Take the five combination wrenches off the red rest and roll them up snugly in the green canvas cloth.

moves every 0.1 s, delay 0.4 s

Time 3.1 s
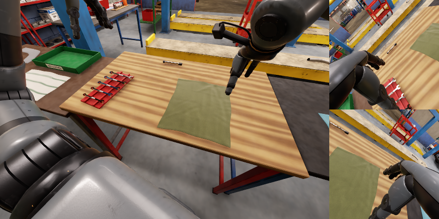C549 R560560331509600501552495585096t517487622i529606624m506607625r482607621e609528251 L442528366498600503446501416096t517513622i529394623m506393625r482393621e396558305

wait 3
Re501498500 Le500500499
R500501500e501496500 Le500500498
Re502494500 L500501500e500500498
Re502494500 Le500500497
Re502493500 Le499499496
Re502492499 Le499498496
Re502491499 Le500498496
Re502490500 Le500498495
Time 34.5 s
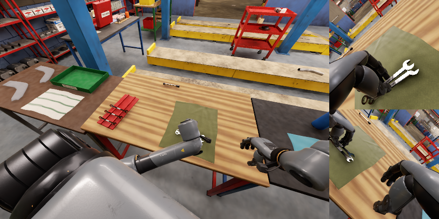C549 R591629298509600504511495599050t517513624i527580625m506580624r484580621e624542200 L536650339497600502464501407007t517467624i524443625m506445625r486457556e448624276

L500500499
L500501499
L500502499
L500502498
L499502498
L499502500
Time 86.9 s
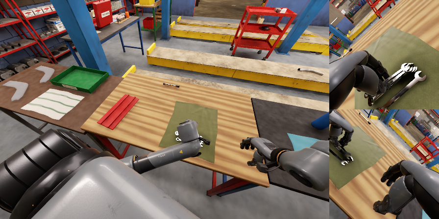C549 R591629298509600504511495599050t517513624i527580625m506580624r484580621e624542200 L535650337497600503462501407004t516463624i524442624m506442624r486457556e446624276

L500503500500496500500
L500502500
hold
L500502499
L500502499
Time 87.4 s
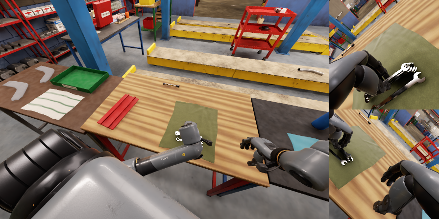C549 R591629298509600504511495599050t517513624i527580625m506580624r484580621e623542200 L535652337497600502470501405004t516463624i524442624m506442624r486457556e448624274

L500502500
L500500500
hold
hold
hold
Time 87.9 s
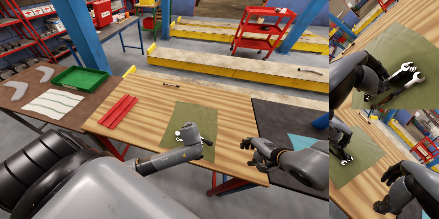C549 R591629298509600504511495599050t517513624i527580625m506580624r484580621e624542200 L535653337497600502471501404004t517463624i524442624m506442624r486457556e448624273

hold
hold
hold
hold
hold
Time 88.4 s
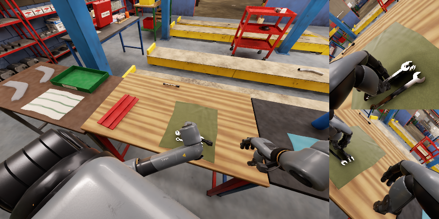C549 R591629298508600504511495599050t517513624i527580625m506580624r484580621e623542200 L535653337497600502471501404004t517463624i524442624m506442624r486457556e448624273

Lt501494498i500503499m500502499
Lt500499500i500501500m500501500
Lt500501500i500499500m500499500
Lt500502500i500498500m500498500
Lt500502500i500498500m500497500
Lt500502500i500497500m500497500
Lt500509500i501492500m500490500r500502504
Lm500489500r500503506
Lm500494500r500502507
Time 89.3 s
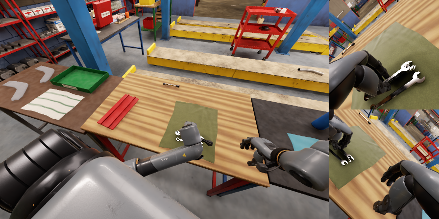C549 R591629298509600504511495599050t517513624i527580625m506580624r484580621e624542200 L535653337497600502471501404008t516465624i525441624m506441624r486457556e448624273

Lm500499500r500501506
Lm500502500r500500504
hold
Lr500500501
Lr500500501
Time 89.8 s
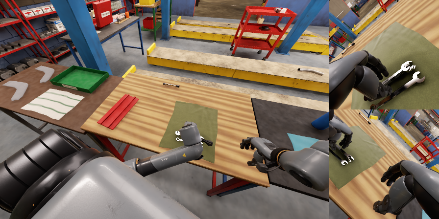C549 R591629298509600504511495599050t517513624i527580625m506580624r484580621e623542200 L535653337497600502471501404026t516474624i525433624m506430624r487460562e448624273

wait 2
R497501501t500505500i500495500m500495500r500495500 L500496500t501504499i500496500m500496500
R493503503500501500500 L500491500
R488506505500502500500t500505500i500495500m500495500r500495500 L499486500t500503500
R484508506500503500500t500504500i500496500m500496500r500495500 L496483500500501501500
R481509507500503500500i500498500m500499500 L490483499
R479510507500503500500t501510498i500494499m500497499r500498500 L483485497500501500500
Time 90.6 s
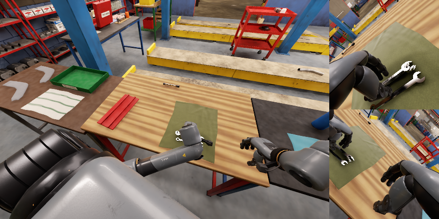C549 R591629298509600504511495599048t517514624i526579625m506579624r485579621e624543200 L535652337497600502471501404027t517475624i526431624m506431624r487460567e448624274

R478511508500503500500t500502500i500498500m500499500 L478490495500501500500
R478511508501503500500t500507499i500495499m500497500 L475495494500502500500
R478512509501504500500t499497501i500502501m500500501 L475498495
R478512509500504500500i500503500 L475499495500501501500
R479513509500504500500 L474500495500501501500
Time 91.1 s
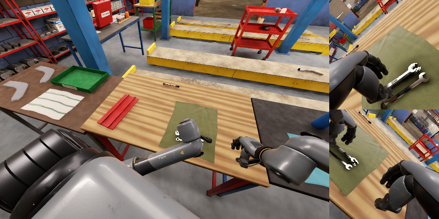C549 R582634301508600504516495599034t517522624i526572625m506573624r485572621e624549209 L531644336497600503470501405034t517478624i526428624m506428624r487460567e446624273

R480514509500504500500t500498500i500501500 L474502495
R481516508500504500500 L475503493500501500500
R482517506500505499500 L475504492
R484519504500505499500 L476507492e474488487
R486520503500504500500 L479511492499501500500
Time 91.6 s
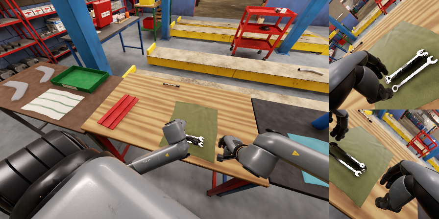C549 R571640306508600504523495597033t517522624i526572624m506572625r485572621e623560222 L517642333496600503467501405034t517478624i526428624m506428624r487460567e433622267

R491520502 L486515495
R495518501501501500500 L492517498500500500500
R498514501 L497515500
R500510500 L499511500
R500505500
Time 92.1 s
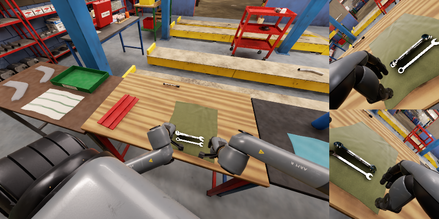C549 R562650309509600502531495595034t517521624i526572625m506572625r485572621e618571232 L504646329497600502466501406034t517478624i526428624m506428624r487460567e420616259

hold
hold
L500500500
R500500500
R500502500 L500502500
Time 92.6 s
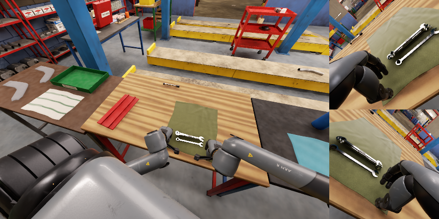C549 R560657309509600503532494595034t517521624i526572625m506572625r485572621e616576233 L502652329497600502466501406034t517478624i526428624m506428624r487460567e417615257

R500504500 L500503500501500500500
R500505500501500500500 L500504500
R500505500 L500504500501500499500
R500505500 L500505499501500499500
R500505500501500499500 L499505499501500500500
R500504499 L499503500501500500500
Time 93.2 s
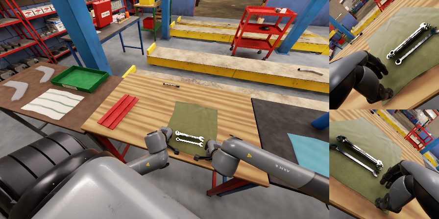C549 R560658309509600503532494595034t517521624i526572625m506572625r485572621e616576233 L502653329497600503466502406034t517478624i526428624m506428624r487460567e417615256

L500502500
hold
hold
hold
R500501500 L499501500
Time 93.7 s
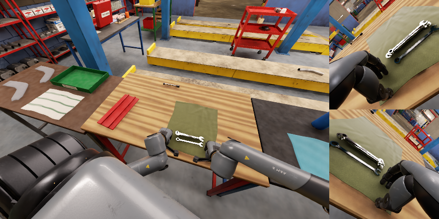C549 R560660309510599505532492594034t517522624i526572625m506572625r485572621e615578233 L502655329497600505466504406034t517478624i526428624m506428624r487460567e417614255

R500502500 L499502500t501501500
L500502500
R500503500t500499500 L500503500
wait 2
L500504500
Rt501498500
L500503500
hold
